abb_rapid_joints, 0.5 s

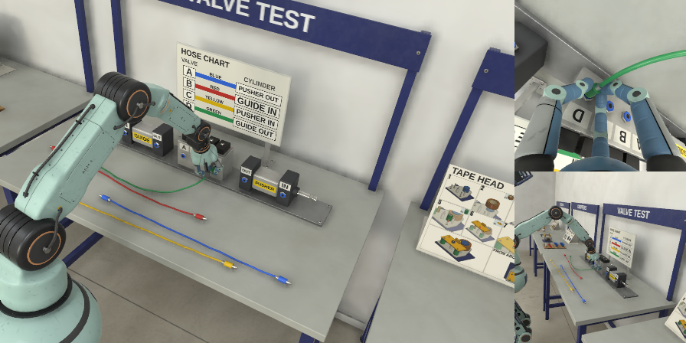R joints 6 41 86 8 22 -111, 659 -56 67, 41 0 -91, -14 99 -6, 8, tips 0 -19 149, 7 4 145, -6 5 145. Torso joints 291. Base. Camera -435 -690 1032, 74 30 -60, 45 -89 11
MoveAbsJ [5.6,41.3,85.8,7.6,22.2,-110.9], vmax, fine, tool0;
g_MoveTo 7.9;
Set_thumb [0.0,-19.5,148.5];
Set_index [7.2,4.3,145.1];
Set_middle [-6.4,4.8,144.8];
Set_torso [290.8];
Set_base [0.0,0.0,0.0];

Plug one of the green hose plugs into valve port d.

MoveAbsJ [5.6,41.2,85.9,7.7,22.3,-111.0], vmax, fine, tool0;
g_MoveTo 30.4;
Set_thumb [0.0,-37.8,145.4];
Set_index [13.3,7.8,145.1];
Set_middle [-13.5,8.8,144.2];
Set_base [0.2,0.0,0.0];
